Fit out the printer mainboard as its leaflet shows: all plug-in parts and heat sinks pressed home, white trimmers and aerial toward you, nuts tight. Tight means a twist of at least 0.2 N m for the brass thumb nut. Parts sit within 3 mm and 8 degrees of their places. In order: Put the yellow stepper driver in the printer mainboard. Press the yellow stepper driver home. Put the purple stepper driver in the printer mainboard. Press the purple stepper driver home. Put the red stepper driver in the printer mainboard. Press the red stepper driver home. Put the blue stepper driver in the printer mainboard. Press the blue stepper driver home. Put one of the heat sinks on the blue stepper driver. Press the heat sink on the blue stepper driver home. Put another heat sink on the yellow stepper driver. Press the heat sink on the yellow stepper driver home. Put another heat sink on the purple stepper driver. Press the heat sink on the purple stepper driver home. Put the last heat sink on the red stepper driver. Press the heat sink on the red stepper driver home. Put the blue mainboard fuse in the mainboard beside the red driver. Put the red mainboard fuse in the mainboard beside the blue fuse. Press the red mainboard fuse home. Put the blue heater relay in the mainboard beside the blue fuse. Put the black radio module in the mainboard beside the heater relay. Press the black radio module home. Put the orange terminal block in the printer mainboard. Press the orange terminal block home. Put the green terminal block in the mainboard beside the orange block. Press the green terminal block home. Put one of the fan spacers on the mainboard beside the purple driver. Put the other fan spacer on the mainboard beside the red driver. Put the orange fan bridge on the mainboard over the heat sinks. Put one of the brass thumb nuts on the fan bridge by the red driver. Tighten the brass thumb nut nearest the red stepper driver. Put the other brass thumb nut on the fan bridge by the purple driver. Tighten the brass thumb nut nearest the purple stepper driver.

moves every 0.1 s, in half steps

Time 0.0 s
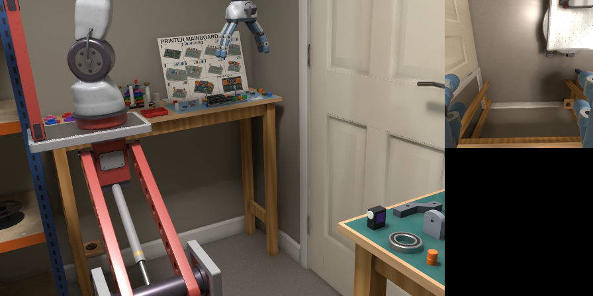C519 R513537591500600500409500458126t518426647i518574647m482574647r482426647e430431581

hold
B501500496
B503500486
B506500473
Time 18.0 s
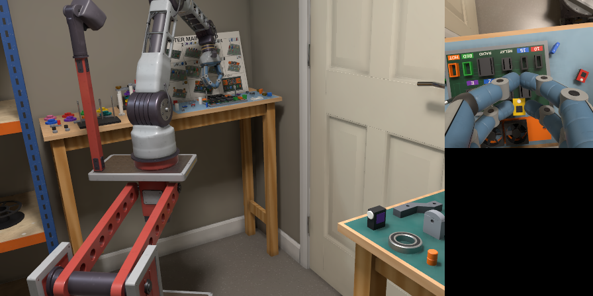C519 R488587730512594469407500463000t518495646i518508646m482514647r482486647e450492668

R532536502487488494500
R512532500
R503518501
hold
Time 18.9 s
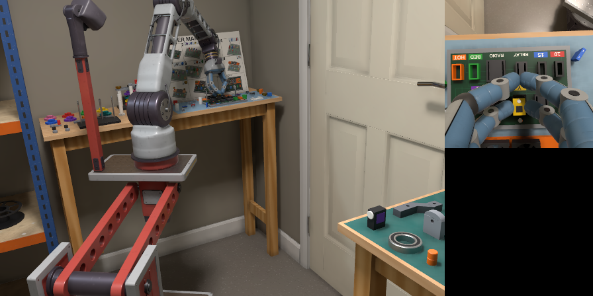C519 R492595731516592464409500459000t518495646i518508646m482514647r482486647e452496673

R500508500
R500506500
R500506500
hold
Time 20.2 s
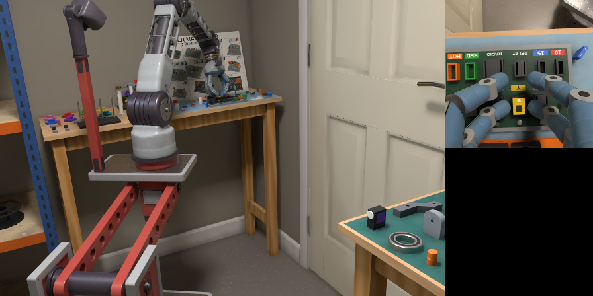C519 R492597731515592464409499459021t518481647i518518647m482519647r482482647e453496674

hold
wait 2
R503490501
R505482501
R518486506
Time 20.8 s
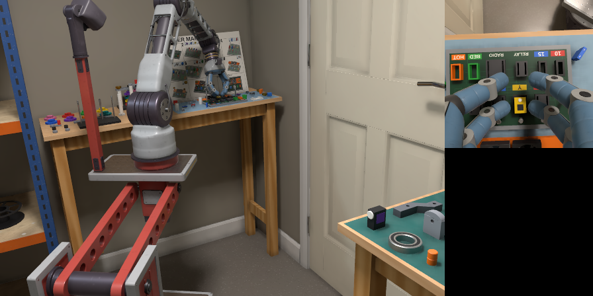C519 R492595731515592464409499459021t518481647i518519647m482519647r482482647e453496674

R526496512
R520504509
R507510503
R501516497
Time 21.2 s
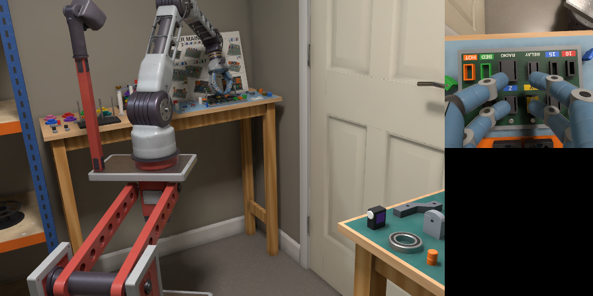C519 R496595732515592464409499459021t518481647i518519647m482518646r482482647e455498675

R500522493
R500524493
R502520496
R503506501m500503504
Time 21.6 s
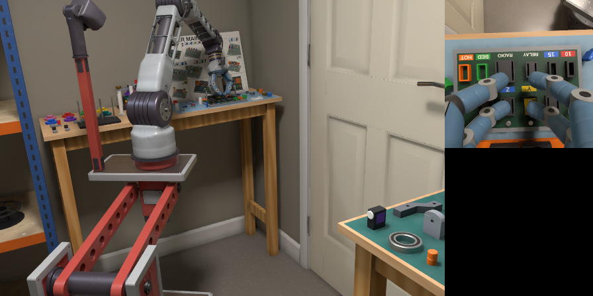C519 R495596732514592465409499459021t518481647i518519647m482516643r482482647e455497675

R503494505m500504505
R502482503m500504504
R501476502
R500480500m500499499
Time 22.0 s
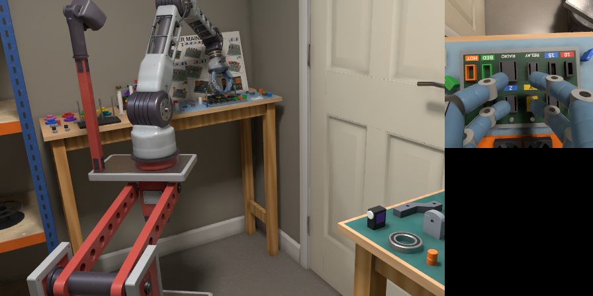C519 R496593732515592464409499459021t518481647i518519647m482521648r482482647e454497674

hold
hold
hold
R500488500t500498500i500502500m500502500r500498500
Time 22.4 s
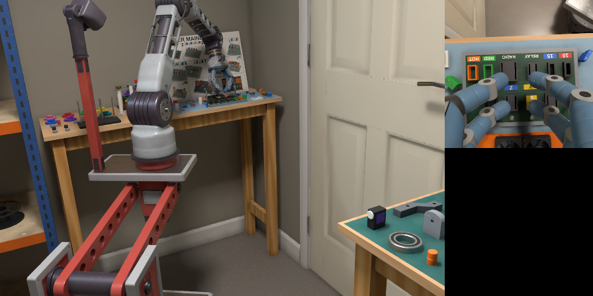C519 R496592732515592464409499459021t518481647i518519647m482519647r482482647e454497674

R505474504501498502500
R521466523506490506500r500498500
R539470544510482508500
R552480559513476511500
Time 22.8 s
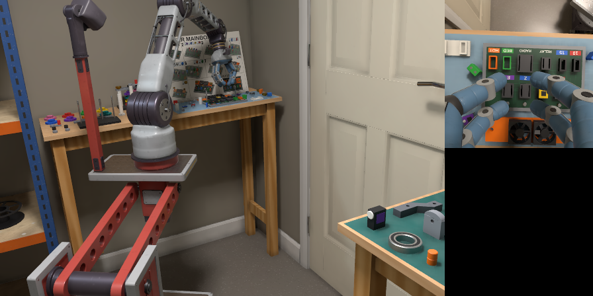C519 R502585739514594470413497451025t518479647i518520647m482521647r482480647e456498674

R558492565514474512500
R562504568515472510500
R558514565516472507500
R545536550516474507500
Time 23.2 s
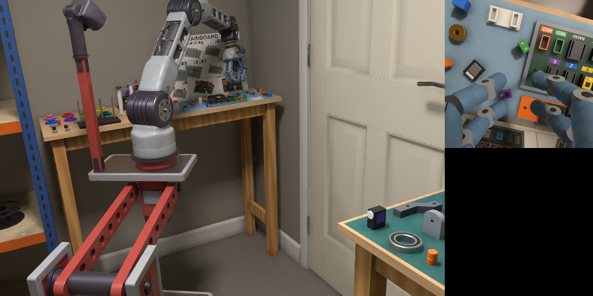C519 R514587754511598483425497434025t518479647i518520647m482521647r482479647e464505681

R529556532514478503500
R514552515510486501500
R503536505
R500518500
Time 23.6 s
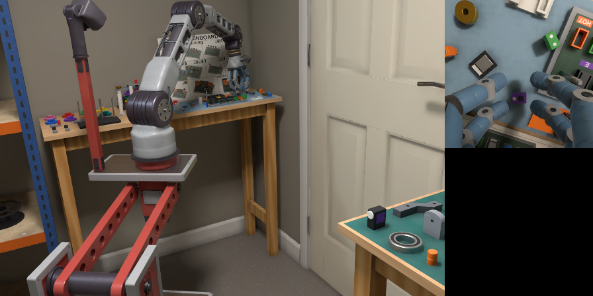C519 R517597757511599489431500428025t518479647i518520647m482521647r482479647e467508683

hold
hold
hold
R499516498
R499530498
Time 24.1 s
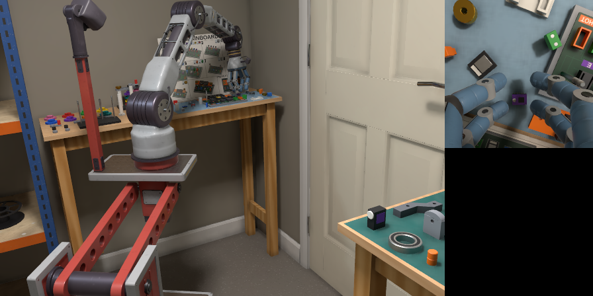C519 R517598757511599490431500428025t518479647i518520647m482521647r482479647e467509683

R500530500
R500518500t500502500i500498500m500497500r500502500
R500510500t500505500i500495500m500494500r500505500
R500504500t500505500i500495500r500505500
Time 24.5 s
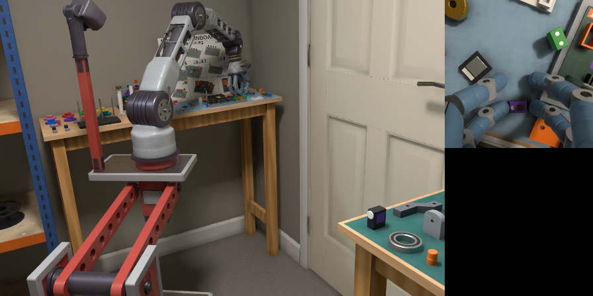C519 R517602757511599490431500428021t518482647i518519647m482519647r482481647e467510684

Rt500505500i500495500m500494500r500505500
Rt500505500i500494500m500498500r500501500
Rt500505500i500495500
Rt500505500i500494500m500499499
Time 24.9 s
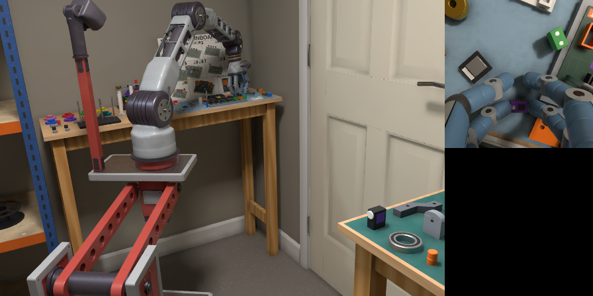C519 R517602757511599490431500428008t518488647i518512647m482517647r482483647e468510684

Rt500505500i500494500
Rt500505500i500494500
R500504500t500501499i500498499m500497499r500503499
Rt500503497i500494496m500491497r500509497
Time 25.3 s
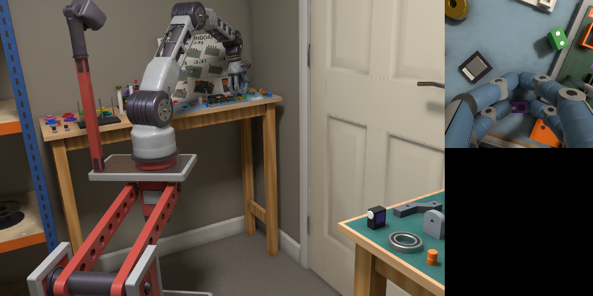C519 R517603757511599490431500428000t518493646i518507647m482518647r482483647e468510684

R500502500t500507496i500489494m500486495r500514495
R500500500t500510495i500486492m500482493r500518493
Rt500503499i500495498m500492498r500508498
Rt500501500i500498500m500495499r500505499
Rt500501500i500499500
R500500500t500501499i500498499r500505498
Rt500501499
Rt500502499
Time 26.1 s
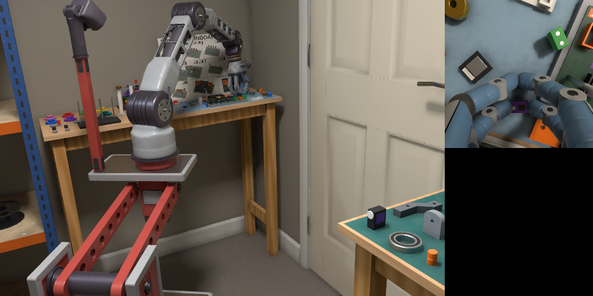C519 R517602757511599490431500428000t518493646i518506646m482517647r482484647e467510684

Ri500497499
hold
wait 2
R500486500
R500468500500502500500
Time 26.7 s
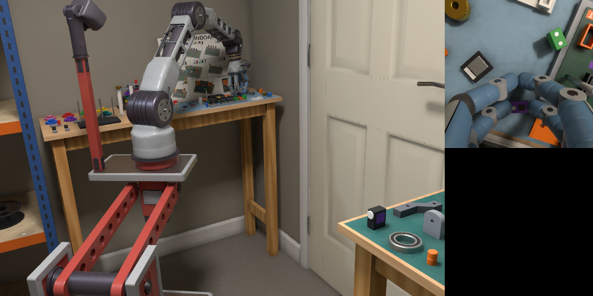C519 R517600757511599490431500428000t518493646i518506646m482517647r482484647e467509684

R499446498500504500500
R499436498501510502500
R497444495502520503500
R493462492502530503500
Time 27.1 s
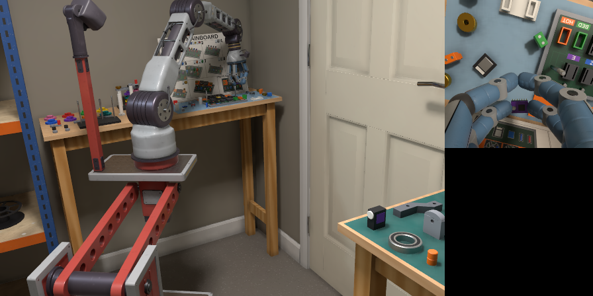C519 R516589756509599490423500436000t518493646i518506646m482517647r482484647e466507681

R486474485502534503500
R483478480503534505500
R481486476503534505500
R478494476501534506500
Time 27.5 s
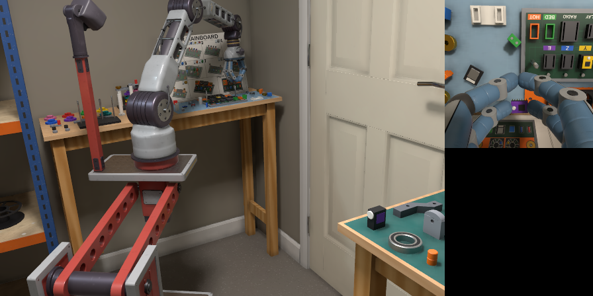C519 R512585752503599490409498458000t518493646i518506646m482517647r482484647e465503678

R477496474500534504500
R480498475500540504500
R488498484502566499500
R497502495499594494500
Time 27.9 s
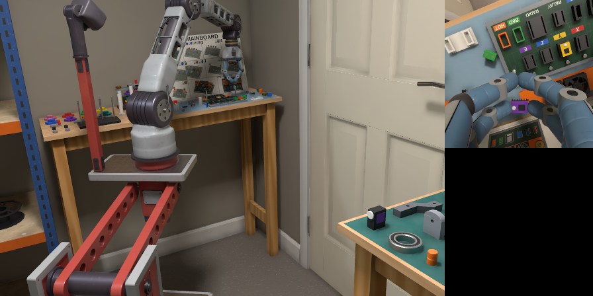C519 R508584747499600491400498499000t518493646i518506646m482517647r482484647e464499673

R498500501498608492500
R497500499498606492500
R490500487498580497500
R482502478499552503500
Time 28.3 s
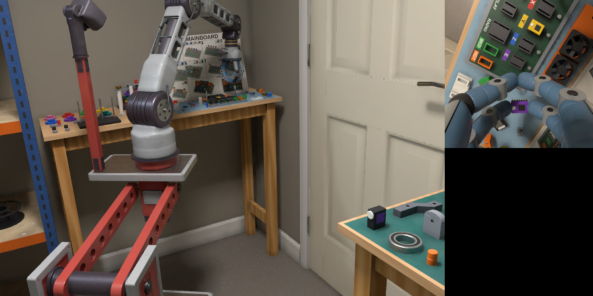C519 R507585746496600491421503561000t518493646i518506646m482517647r482484647e464499673

R477502474500540504500
R477506474500536504500
R478512476499536505500
R481520476497536507500
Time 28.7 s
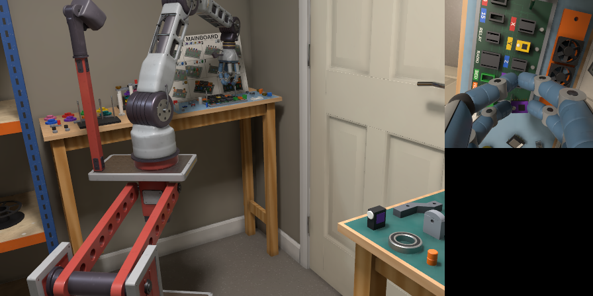C519 R502587740490599492441501581000t518493646i518506646m482517647r482484647e462495668

R487528482499534505500
R491534489499532505500
R495538496498520504500
R500534500
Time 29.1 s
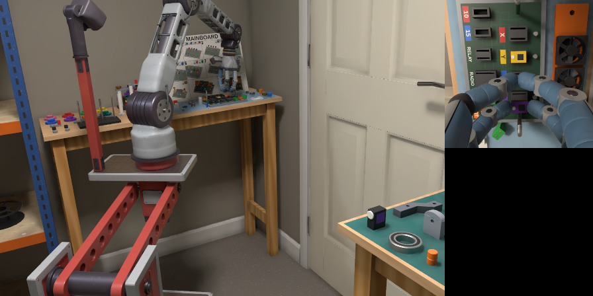C519 R500594738486599493457500590000t518493646i518506646m482517647r482484647e463495668

R500520500
hold
hold
R500500500
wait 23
R500502500500502500500
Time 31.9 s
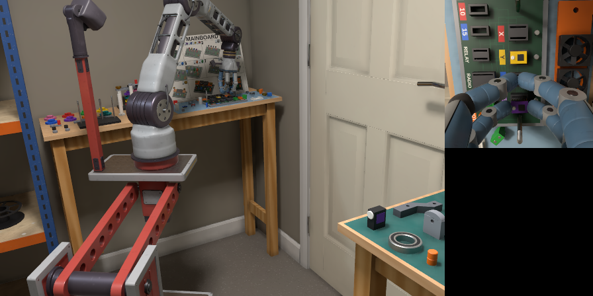C519 R500596738486599493457500590000t518493646i518506646m482517647r482484647e463496668

R500506500
R502510499
R500508500
R500506500
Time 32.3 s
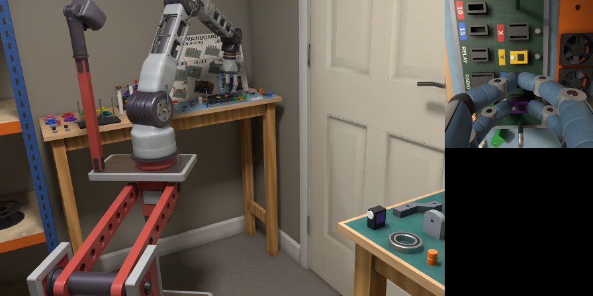C519 R500597738486599493458500591000t518493646i518506646m482517647r482484647e464496669

R500506500
R500506500
R500504500
R500504500
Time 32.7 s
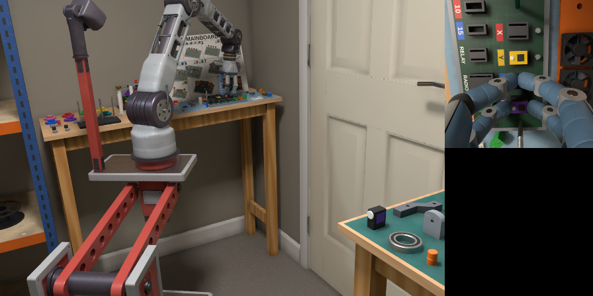C519 R500598738486599493458500591000t518493646i518506646m482517647r482484647e464497669

R500504500
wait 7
Rt500501500i500499499m500495498r500505498
Rt500495500i500505500m500499499r500501499
Rt500488501i500512501m500503500r500496500
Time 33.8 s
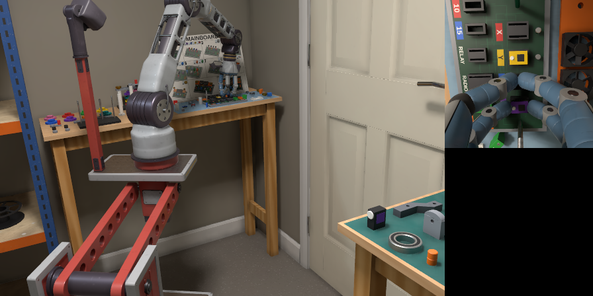C519 R500599738486599493458500591000t518492646i518507646m482517647r482484646e464497669

Rt500487501i500514501m500504500r500495500
Rm500504500r500495500
Rm500502500r500497500
Rr500499500
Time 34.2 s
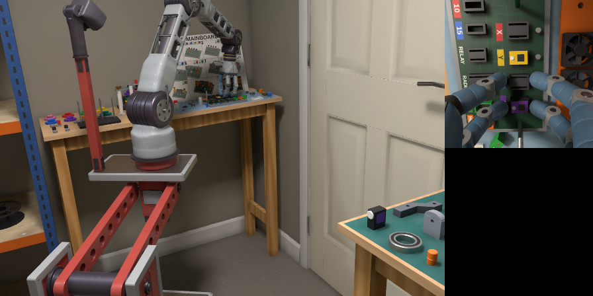C519 R500599738486599493458500591026t518479647i518521647m482520646r482479646e464497669

hold
Rm500502500
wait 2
R499488503m500502501
R497476507
R491480520m500500501
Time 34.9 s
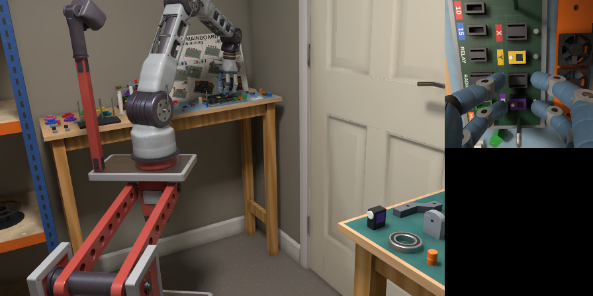C519 R500596739486599493458500591026t518479647i518521647m482522647r482479646e463496669

R485494530m500499500
R490506522
R496510509
R499518498
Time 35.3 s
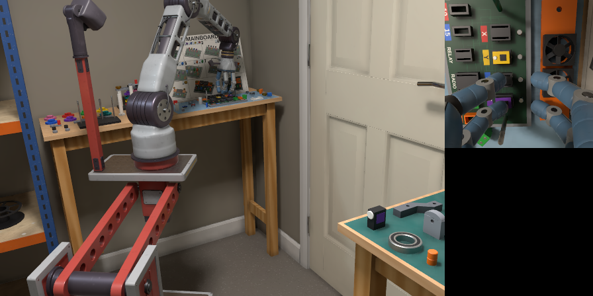C519 R498596743486599493458501591026t518479647i518521647m482522647r482479646e463498672

R498522497
R498522497
R497518499501500502500r500498503
R497506502
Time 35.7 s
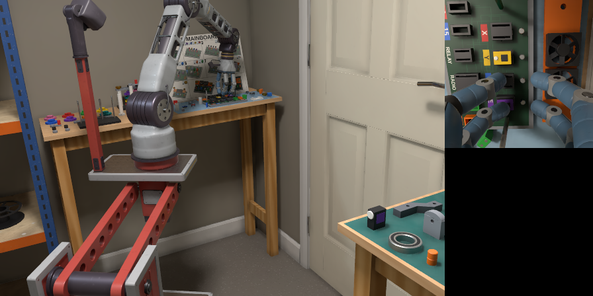C519 R498597742488599494458501591026t518479647i518521647m482522647r482481644e463498671

R498492504r500497504
R499482503r500497504
R500474500r500498502
R500480500r500501500
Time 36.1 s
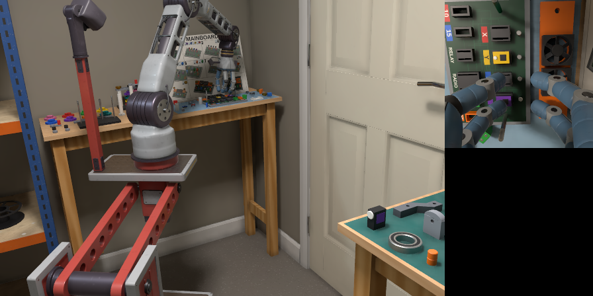C519 R498594743487599494458500591026t518479647i518521647m482522647r482477648e462497671

Rr500502498
hold
hold
R500486500
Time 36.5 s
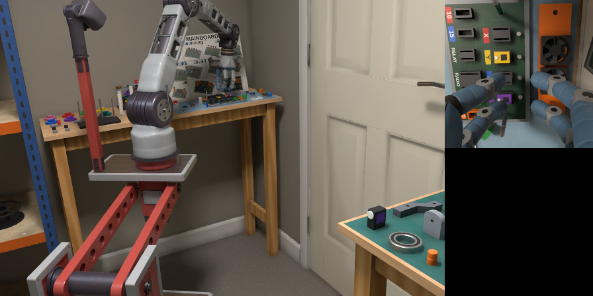C519 R498593743486599494458500591026t518479647i518521647m482522647r482479647e462497670

R495474496500502500500
R472468482500510504500
R448470464500518512500
R431480453499522514500
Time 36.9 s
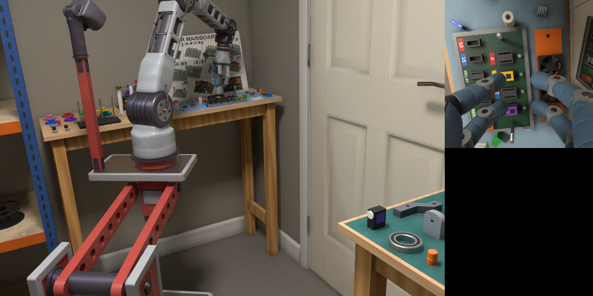C519 R490586738481598496467498594026t518479647i518521647m482522647r482479647e459493665

R424494448499524514500
R418500447498526515500
R419500444498528515500
R419502444496528516500
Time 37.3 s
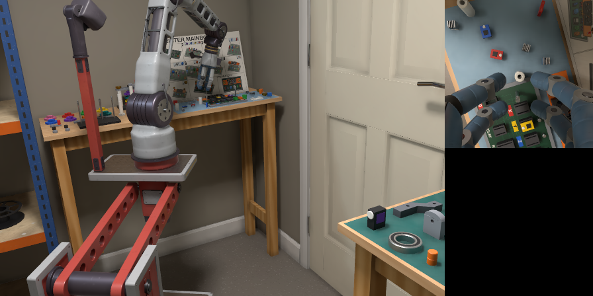C519 R472586726470595499487496599026t518479647i518521647m482522647r482479647e452485653

R420506446495528515500
R434526456494528513500
R449544466496524512500
R471546480498514508500
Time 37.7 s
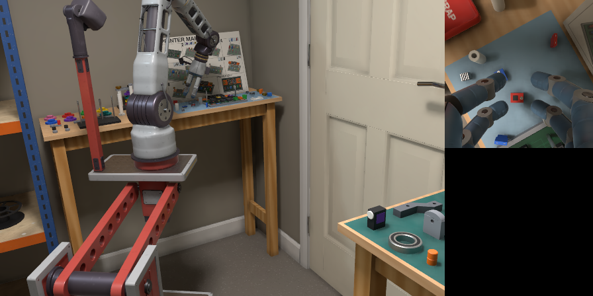C519 R459593717462592503506500600026t518479647i518521647m482522647r482479647e447482645

R490532492
R500518500498500501500
R501506502
hold
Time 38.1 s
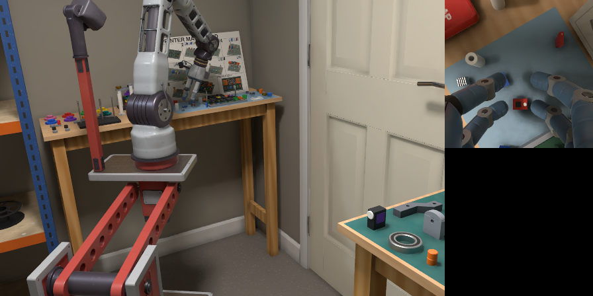C519 R458596717461592502507500600026t518479647i518521647m482522647r482479647e447483647

hold
R501516502
R501528502
R501526502500502500500
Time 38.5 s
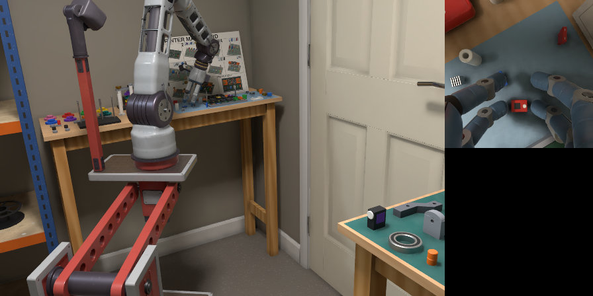C519 R458600717461592502507500600026t518479647i518521647m482522647r482479647e448483649

R502516499t500502500i500498500m500497500r500502500
R502510499t500506500i500495500m500494500r500505500
R500504500i500495500
Rt500506500i500495500m500494500r500505500
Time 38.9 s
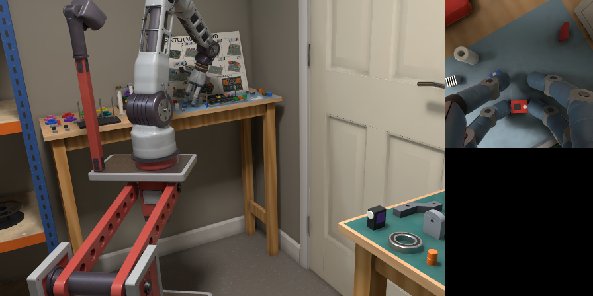C519 R459601717461592503507500600017t518484647i518517647m482518647r482483647e449484650

Rt500506500i500495500m500494500r500505500
Rt500506500i500495500m500499500r500500499
Rt500506500i500495500m500499499r500500499
Rt500506500i500495500
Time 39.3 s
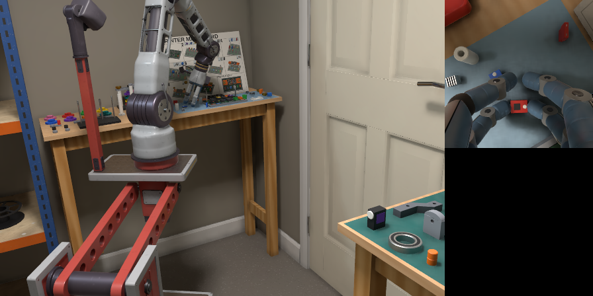C519 R459601717461592503507500600003t518492647i518511647m482517647r482482647e449484650

Rt500505500i500495500
Ri500494500r500500501
Rt500502499i500498499m500498499r500501500
Rt500505498i500493497m500492498r500507498
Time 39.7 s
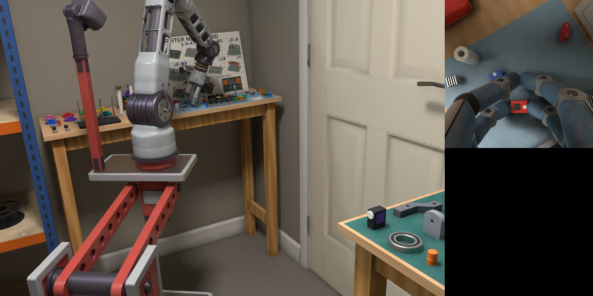C519 R459601717461592503507500600000t518495647i518508647m482517647r482483647e449484650

R500500500t500504498i500495497m500494498r500505498
hold
hold
hold
R500486500
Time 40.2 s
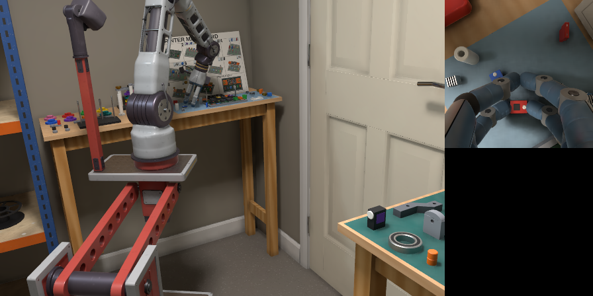C519 R459601717461592503507500600000t518496647i518508647m482516646r482483646e449484650

R500468500
R500448500498502497500t500502498i500496498
R501436502496506493500
R505442504490514487500
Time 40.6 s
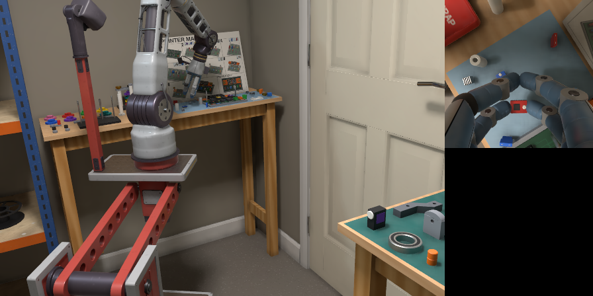C519 R459589717465593502511502599000t518495646i518508646m482516646r482483646e446482645

R509460506487522482500
R513474511488524479500
R520480514489524478500
R525488515491526477500
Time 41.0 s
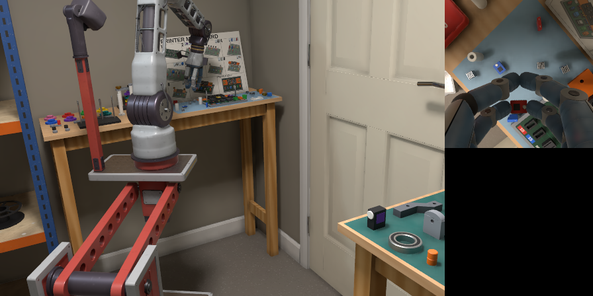C519 R463584720480598498529508595000t518495646i518508646m482516646r482483646e443481642

R528492516494526478500
R529496517496526479500
R529498517498526478500
R529500517500526477500
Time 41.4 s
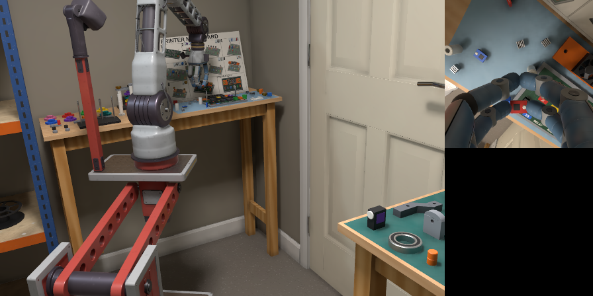C519 R470583723496600498549503587000t518495646i518508646m482516646r482483646e442481644

R528500516503532477500
R517500508503562486500
R507500503504594495500
R500500500504608500500
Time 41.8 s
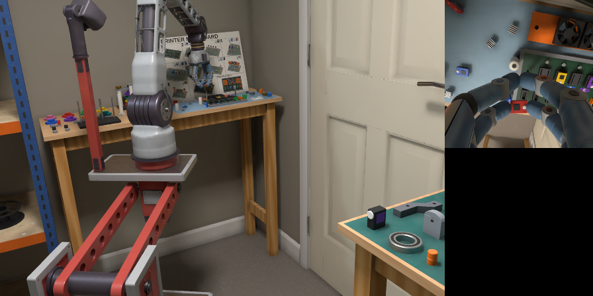C519 R473583725504600500586497550000t518495646i518508646m482516646r482483646e442481644

R500500500504610500500
R500500500504610500500i500497499
R500500500504612500500
R500500500504612500500
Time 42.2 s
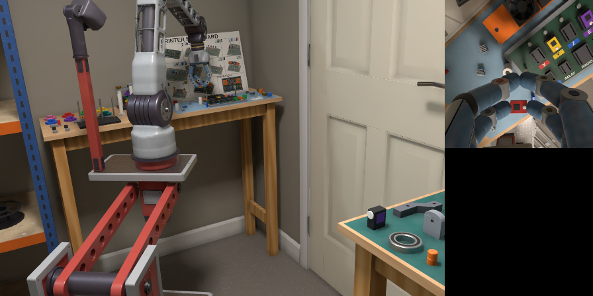C519 R473583725504600500595496470000t518495646i518508646m482516646r482483646e442481644

R501500502504606500500t500502499
R511500507508574493500
R523500512508542486500
R527500514509528480500
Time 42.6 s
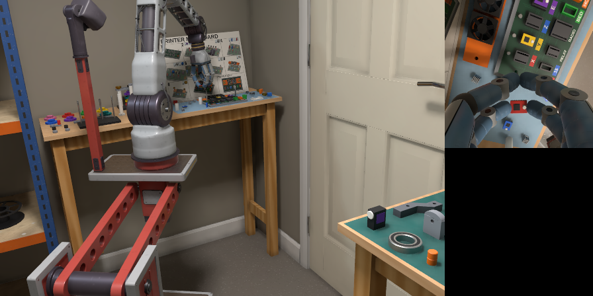C519 R477583727511599502569494428000t518495646i518508646m482516646r482483646e441481644

R528502516511524479500
R528504516513522483500
R530510515514524484500
R529516513516524483500
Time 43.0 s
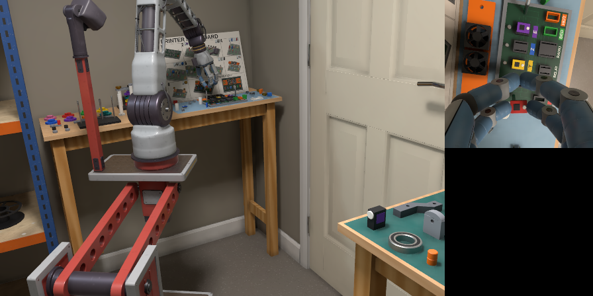C519 R484585730525596508554493416000t518495646i518508646m482516646r482483646e441481645

R523524512518522484500
R516532507518518487500
R508536505517516490500
R503534501
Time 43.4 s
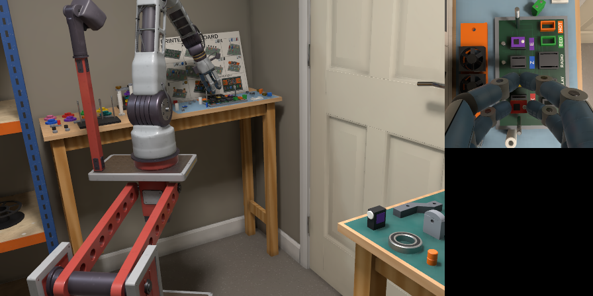C519 R487592732535592516542500409000t518495646i518508646m482516646r482483646e441482646

R500530500503502498500
R500518500
Rt500503499
hold
hold
